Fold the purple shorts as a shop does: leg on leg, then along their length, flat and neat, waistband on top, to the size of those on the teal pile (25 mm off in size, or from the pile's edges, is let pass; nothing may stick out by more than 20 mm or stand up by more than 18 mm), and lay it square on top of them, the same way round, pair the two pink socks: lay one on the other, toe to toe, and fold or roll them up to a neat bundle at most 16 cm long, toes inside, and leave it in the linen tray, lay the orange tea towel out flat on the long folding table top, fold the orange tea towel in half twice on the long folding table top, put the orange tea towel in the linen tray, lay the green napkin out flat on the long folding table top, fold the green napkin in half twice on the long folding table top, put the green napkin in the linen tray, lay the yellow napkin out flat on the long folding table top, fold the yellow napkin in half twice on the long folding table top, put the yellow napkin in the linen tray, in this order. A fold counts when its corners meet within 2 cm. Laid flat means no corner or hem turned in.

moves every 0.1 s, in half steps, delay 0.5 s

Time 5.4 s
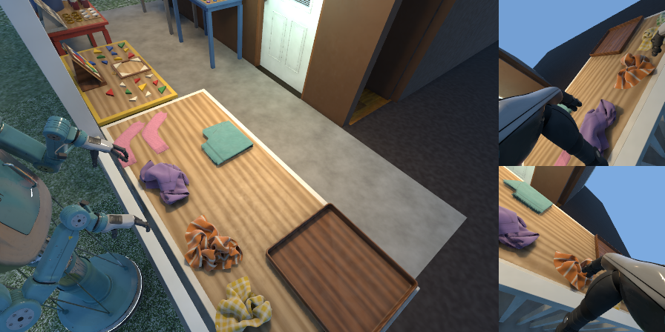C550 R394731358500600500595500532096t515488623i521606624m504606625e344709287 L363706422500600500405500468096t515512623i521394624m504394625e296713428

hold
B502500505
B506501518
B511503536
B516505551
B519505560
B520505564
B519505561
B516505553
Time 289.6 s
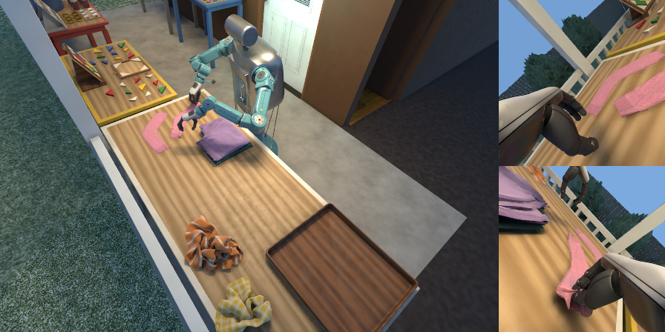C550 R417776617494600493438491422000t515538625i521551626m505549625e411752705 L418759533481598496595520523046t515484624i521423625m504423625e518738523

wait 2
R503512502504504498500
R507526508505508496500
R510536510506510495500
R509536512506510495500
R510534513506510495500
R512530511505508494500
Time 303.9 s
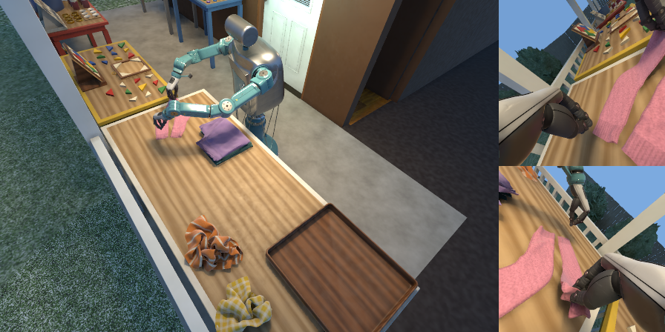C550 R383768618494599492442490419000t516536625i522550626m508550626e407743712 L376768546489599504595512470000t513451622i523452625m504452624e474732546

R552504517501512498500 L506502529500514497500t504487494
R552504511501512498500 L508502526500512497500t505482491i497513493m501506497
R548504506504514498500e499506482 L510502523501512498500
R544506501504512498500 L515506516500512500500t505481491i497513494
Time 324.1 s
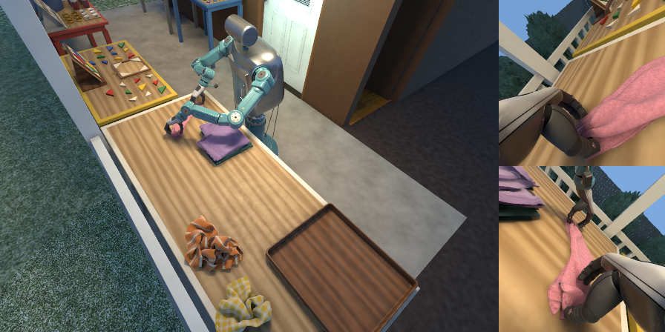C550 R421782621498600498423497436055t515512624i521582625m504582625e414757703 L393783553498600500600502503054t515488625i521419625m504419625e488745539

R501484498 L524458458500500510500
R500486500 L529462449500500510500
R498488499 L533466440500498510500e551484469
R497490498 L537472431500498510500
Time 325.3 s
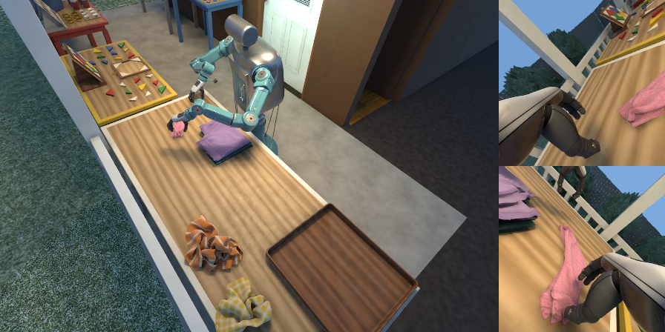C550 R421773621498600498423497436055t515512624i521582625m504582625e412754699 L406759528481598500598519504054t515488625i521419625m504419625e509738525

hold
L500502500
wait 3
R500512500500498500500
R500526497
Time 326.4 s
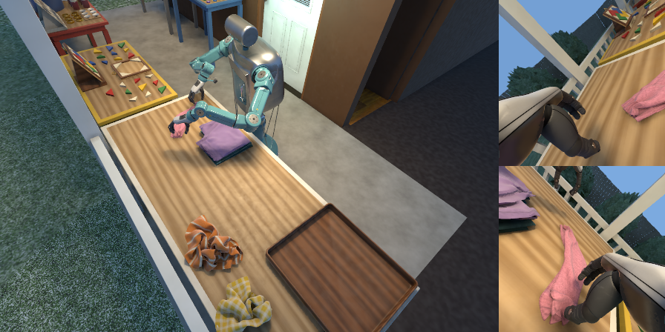C550 R420774621498600498423497436055t515512624i521582625m504582625e412754700 L408759526480598499598520504054t515488625i521419625m504419625e510738525

R497520500
hold
hold
hold
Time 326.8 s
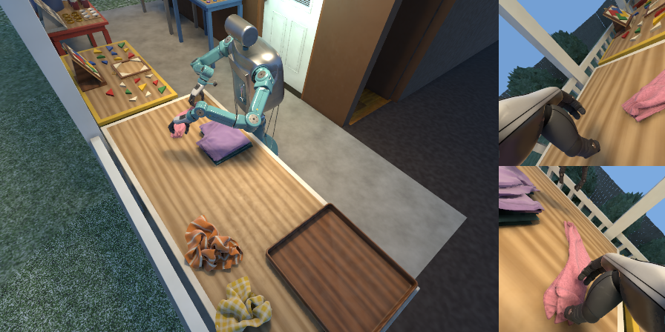C550 R420781620499600499425498434055t515512624i521582625m504582625e414757702 L408759526480598499598520504054t515488625i521419625m504419625e510738525

R500502500
R498506499
R498510499
R498512499
R500512500
R500512500500498500500e499498504
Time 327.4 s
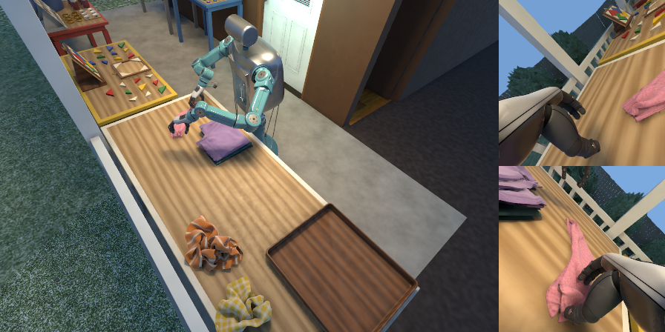C550 R420784620499600499425498434055t515512624i521582625m504582625e415758703 L408759526480598499598520504054t515488625i521419625m504419625e510738525

R498512499
R498512499
R500514500
R500512500
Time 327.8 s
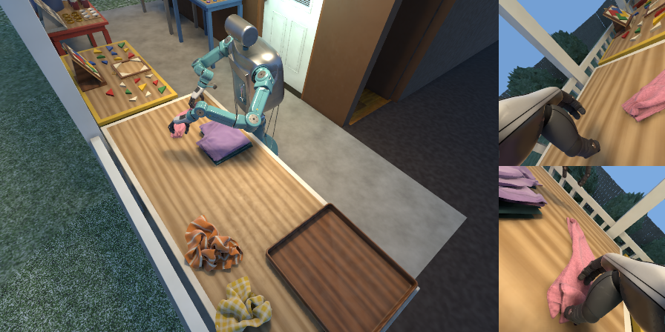C550 R419786620499600499425498434055t515512624i521582625m504582625e415758704 L408759526480598499598520504054t515488625i521419625m504419625e510738525

R500500500
Rt501500500m501500501
hold
hold
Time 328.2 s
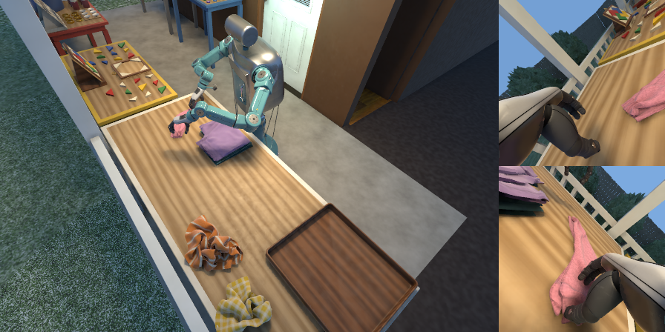C550 R419788620498600498425498433054t515512624i521581625m504582625e415758705 L408759526480598499598520504054t515488625i521419625m504419625e510738525

Rm500500501
hold
hold
R502504501
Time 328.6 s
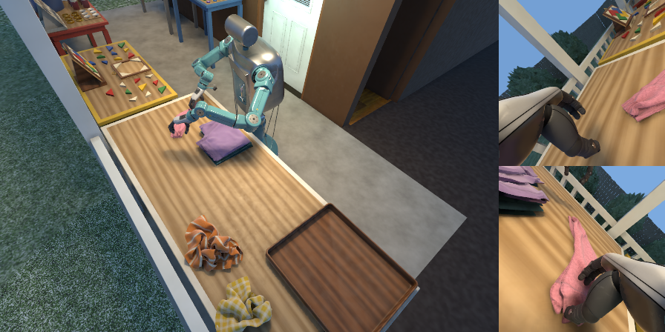C550 R419788620498600498425498433054t515512624i521581625m504581625e415758704 L408759526480598499598520504054t515488625i521419625m504419625e510738525

Ri500499501
R500506500
R500506500
hold
Rm500501500
Ri500500499
hold
Ri500501499
Rt500502500i500498500m500499500
Rt500505500i500495500m500495500
hold
R502506501t500505500i500495500m500495500
Rt500504500i500495500m500495500
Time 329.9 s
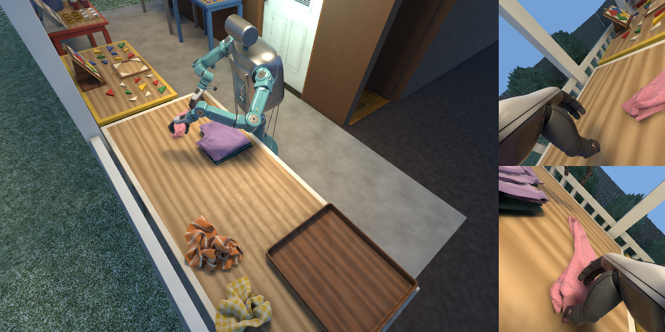C550 R419788620498600498425497433054t515512624i521581625m504581625e415759705 L408759526480598499598520504054t515488625i521419625m504419625e510738525

Rt500504500m500495500
Rt500504500i500495500m500495500
R499508502t500504500m500496500
Rt500504500i500495500m500496500
R500506503t500504500i500495500m500496501
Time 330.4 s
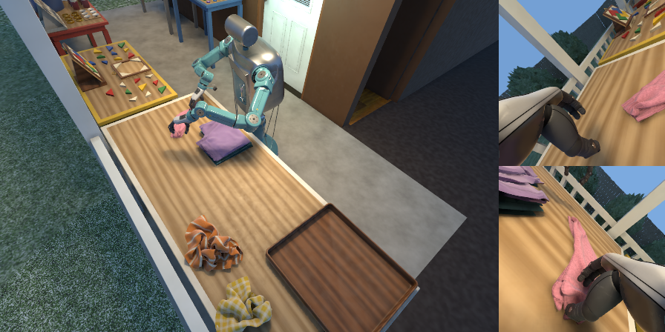C550 R419788620498600498425497433045t515517624i521577625m504577625e415759705 L408759526480598499598520504054t515488625i521419625m504419625e510738525

Rt500505500i500495500m500496501
Rt500505500i500495500m500496500
R502508501t500505500i500495500m500495500
Rt500505500i500495500m500495500
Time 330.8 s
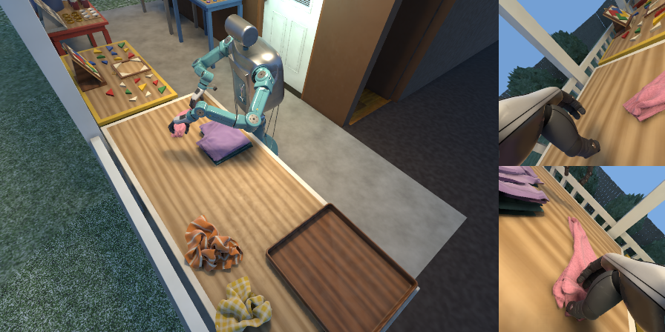C550 R419788620498600498426497433036t515521625i521572625m504572625e415759705 L408759526480598499598520504054t515488625i521419625m504419625e510738525

Rt499505500i500495500m500495500
Rt499505500i500494500m500495500
Rt500505500i500494500m500495500
Rt500506499i500494499m500495500
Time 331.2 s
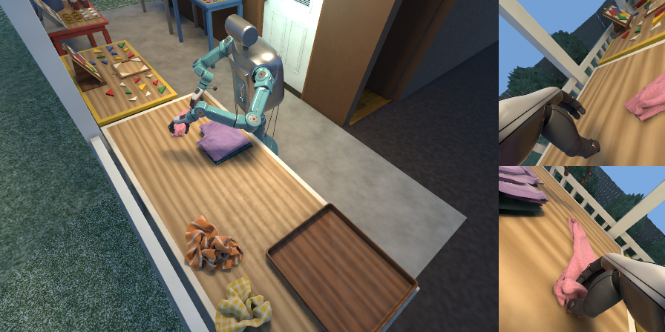C550 R419788620498600498425497433027t516526625i521568625m504567625e415759705 L408759526480598499598520504054t515488625i521419625m504419625e510738525

Rt500506499i500493499m500495500
Rt500505500i500494500m500495500
R500500500500500500500t500504500i500495500m500495500
R499492502501500498500t500506500i500500499m500495500
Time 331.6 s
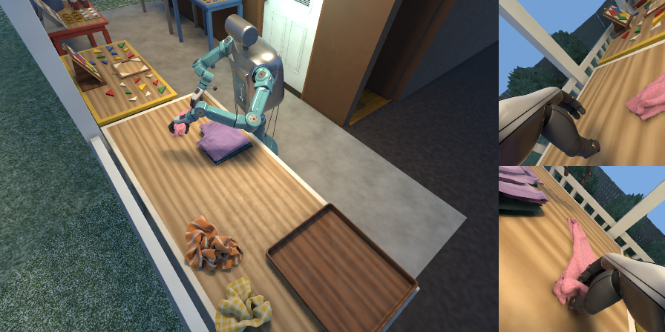C550 R419788619498600498425497433016t515531625i521563626m504561625e415759705 L408759526480598499598520504054t515488625i521419625m504419625e510738525

R498482503t500508499m500494500
R496464502503498500500t500503499m500494499
R492448497503498500500m500493499
R487442490501496498500t500508498i500497499m500497498
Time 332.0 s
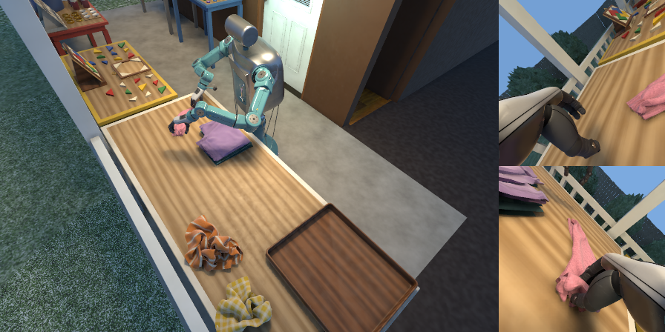C550 R419788619498600498425497433007t515535625i521558626m504557625e415759705 L408759526480598499598520504054t515488625i521419625m504419625e510738525

R482446487501492498500t501518495i499492498m501495497
R476450482501490498500t502527490i499487495m501493495
R471452478502488497500t502528488i499485494m501490494
R473460480501490498500
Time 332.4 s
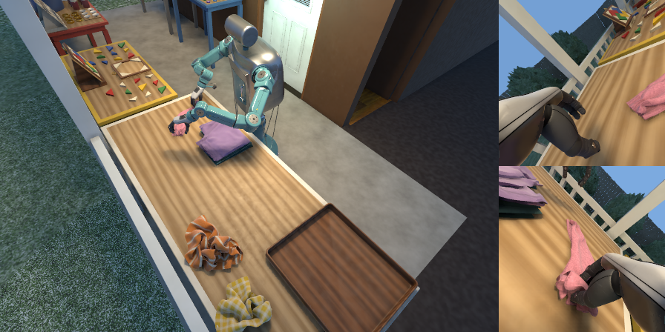C550 R418782620498600499426498433006t515536626i521559625m504553627e413756703 L408759526480598499598520504054t515488625i521419625m504419625e510738525

R480470483500492500500
R490484490500496500500m501489495
R495494496
hold
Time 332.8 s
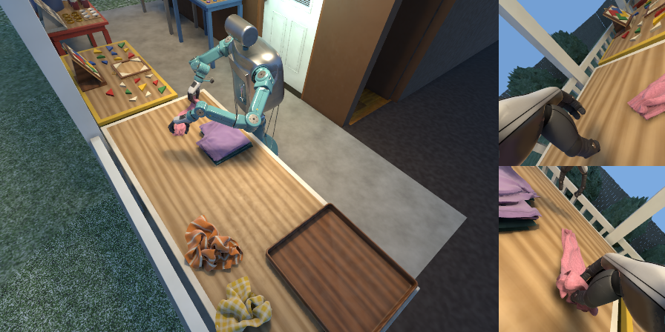C550 R414771617500600500430500429003t516538625i521558625m504554626e410750699 L408759526480598499598520504054t515488625i521419625m504419625e510738525

hold
hold
R492492491501494498500
R483484482503488500500
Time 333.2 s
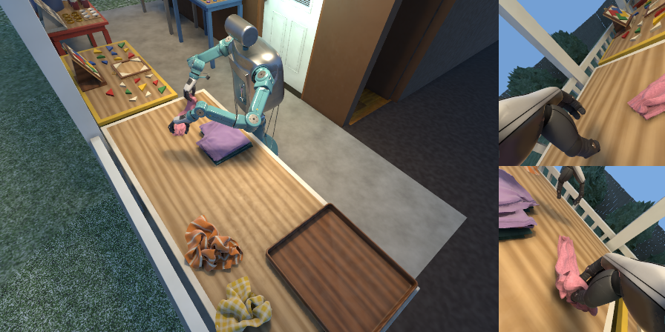C550 R411766614500600501433501425003t516539625i522558625m503554626e408747697 L408759526480598499598520504054t515488625i521419625m504419625e510738525

R474476471503480500500
R472474461502476497500
R471478458502474497500
R473486457504474498500e494472471
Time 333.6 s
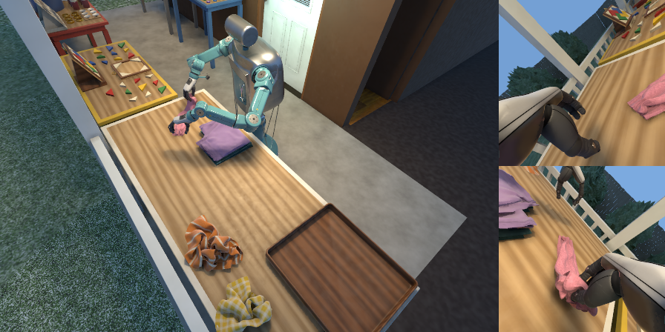C550 R410765613501600501434501425003t516539625i522558625m503554626e408746696 L408759526480598499598520504054t515488625i521419625m504419625e510738525

R475496454504476498500
R478506453504478498500
R481516453504478498500
R482522451503478500500
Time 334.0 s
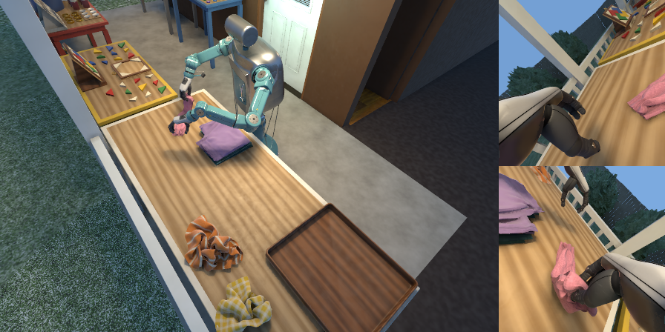C550 R405761606502600504447504415002t516539625i522558625m503554626e407741691 L408759526480598499598520504054t515488625i521419625m504419625e510738525

R484528448503480500500
R486532449506480499500
R489532452506480499500
R491532456506482499500
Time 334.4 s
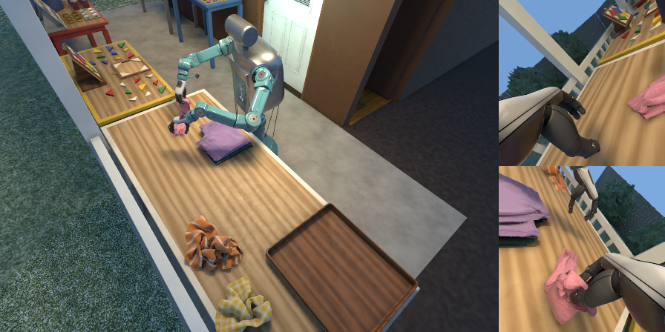C550 R400761597503600508463508408002t517539625i522558625m503553626e407737683 L408759526480598499598520504054t515488625i521419625m504419625e510738525

R493536457506486499500
R493540460506486499500
R496542462506488499500e527482448
R497542465506488499500
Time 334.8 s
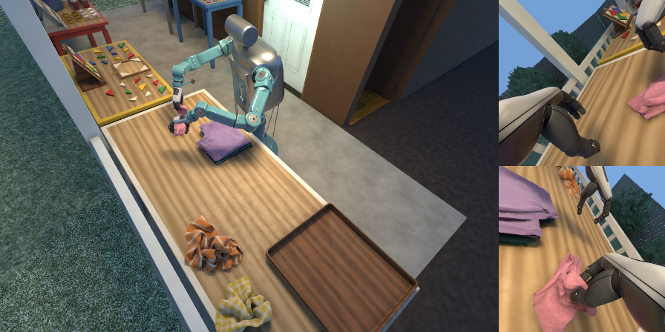C550 R397768586503599512477512403002t517539625i522558625m503553626e410736673 L408759526480598499598520504054t515488625i521419625m504419625e510738525

R498536473504490501500e527480455
R499528482504494501500
R496514492
hold
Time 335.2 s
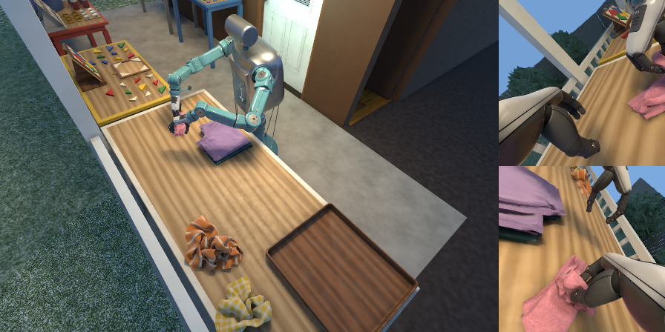C550 R395776578503599517488517402002t517539625i522558625m503553626e416733661 L408759526480598499598520504054t515488625i521419625m504419625e510738525

hold
R500500500
hold
hold
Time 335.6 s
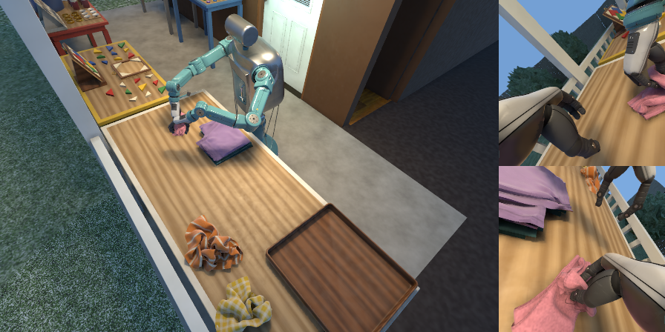C550 R395782574502598520492521402002t517539625i522558625m503553626e421730654 L408759526480598499598520504054t515488625i521419625m504419625e510738525

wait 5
R500510497
R501516496e501500496
R500514497
hold
R500500500
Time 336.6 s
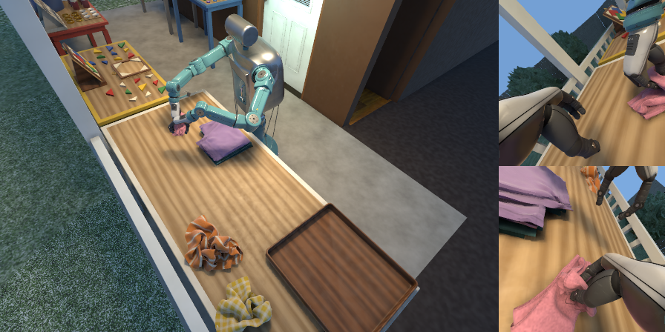C550 R395782574501598520492520402002t517539625i522558625m503553626e421730654 L408759526480598499598520504054t515488625i521419625m504419625e510738525

hold
hold
hold
hold
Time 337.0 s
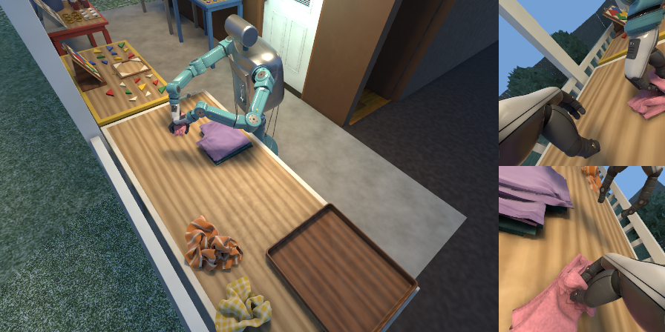C550 R395784573501598520492520402002t517539625i522558625m503553626e421730653 L407759526480598499598520504054t515488625i521419625m504419625e510738525

Rt500524490i498487495m501492496
Rt499510495i499498498m501502498
Rt498489499i500511500m501517500
Rt498479500i501517501m501521500
Rt498476500i500517500m500520499
Rt499486500i500510500m500510499
Ri500503500m500503500
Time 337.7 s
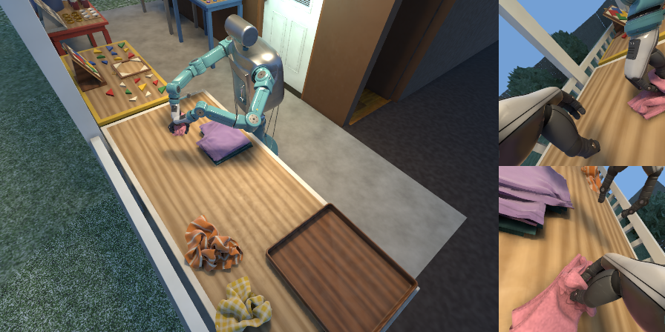C550 R395784573501598520492520402003t517539625i521559625m503554626e421730653 L408759526480598499598520504054t515488625i521419625m504419625e510738525

hold
Ri500499500
Rt500501500
hold
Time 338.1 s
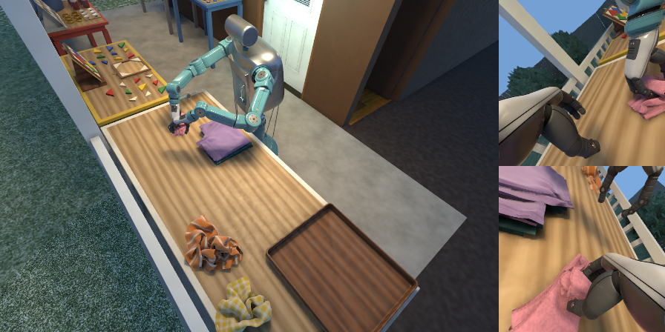C550 R395784573501598520492520402044t515518624i521577625m504577625e421730653 L408759526480598499598520504054t515488625i521419625m504419625e510738525

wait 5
R498482496496498499500
R496464492493500500500e488478509
R495446496489504502500e474466525
R495436506486506502500
R497436528484512501500
R499448547483516500500
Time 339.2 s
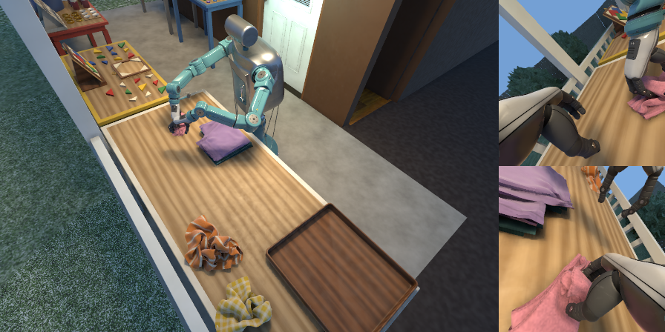C550 R395783573502598519493519402044t515517624i521576625m504576625e421730653 L408759526480598499598520504054t515488625i521419625m504419625e510738525

R504470558486518499500
R509490562492516501500
R513500565494516501500
R514500571494516501500
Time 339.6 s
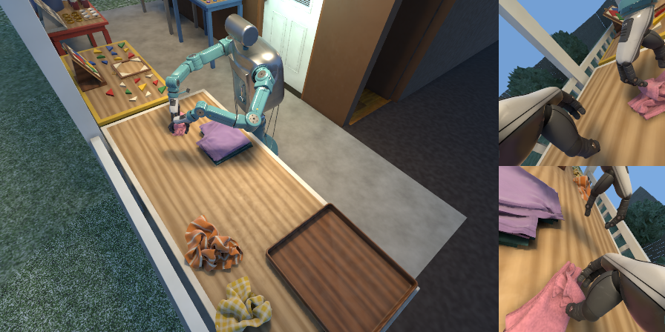C550 R394771574501600510488510401044t515518624i521576625m504576625e413725662 L408759526480598499598520504054t515488625i521419625m504419625e510737525

R517502578494516501500
R519502577496514499500
R519504564498512499500
R512502547500508500500
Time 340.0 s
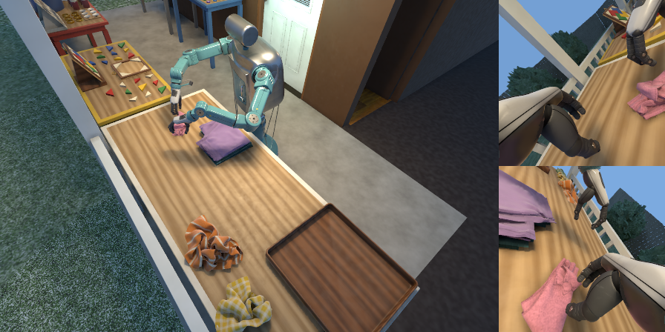C550 R395767587500600502475502403044t515518624i521576625m504576625e405728681 L408759526480598499598520504054t515488625i521419625m504419625e510737525

R506500525500504500500
hold
hold
hold
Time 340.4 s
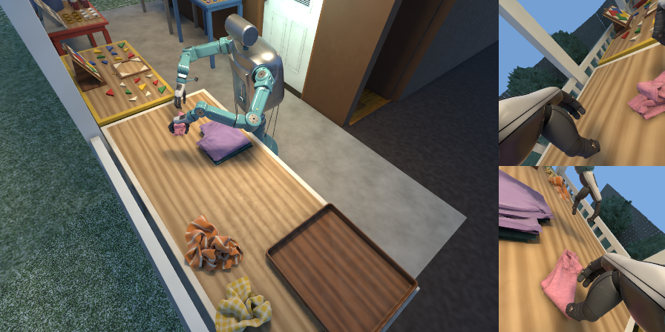C550 R399767602500600498465498406044t515518624i521576625m504576625e403731698 L408759526480598499598520504054t515488625i521419625m504419625e510737525

R497506490500502500500e495510486 Le498508496
R495512476500504500500
R494522465500506500500
R493526462502510501500
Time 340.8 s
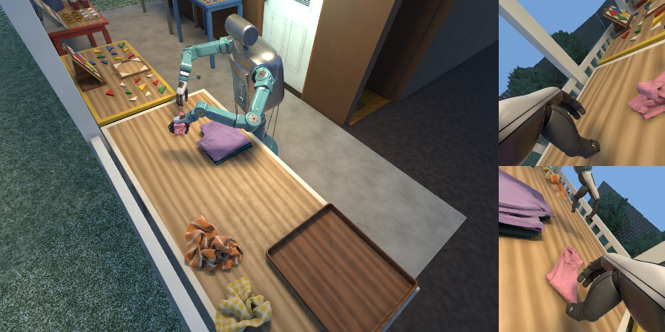C550 R400767605499600498463498407044t515518624i521576625m504576625e403731701 L408759526480598499598520504054t515488625i521419625m504419625e510737525

R495534466502510501500
R493538470500510500500
R495542476
R496542485500504500500
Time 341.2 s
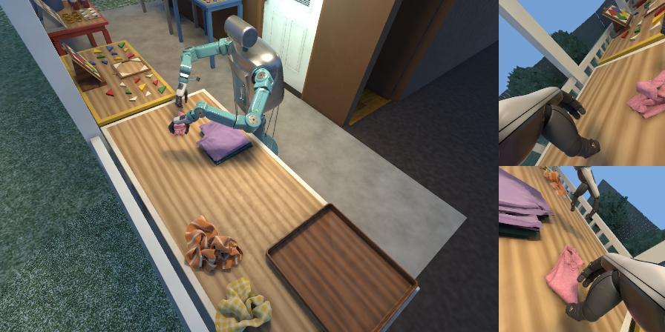C550 R399770601499600498461498408044t515518624i521576625m504576625e403733696 L407759526480598499598520504054t515488625i521419625m504419625e509739525

R499536492
R498528499
R500516500499500502500
hold
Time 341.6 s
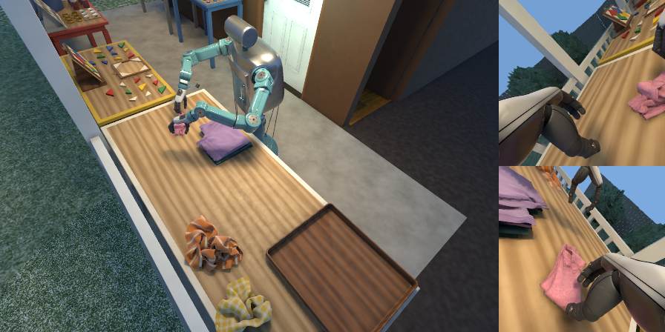C550 R398777595500600499455499411044t515518624i521576625m504576625e405737690 L408759526480598499598520504054t515488625i521419625m504419625e510738525

hold
hold
R502502501
R502506501
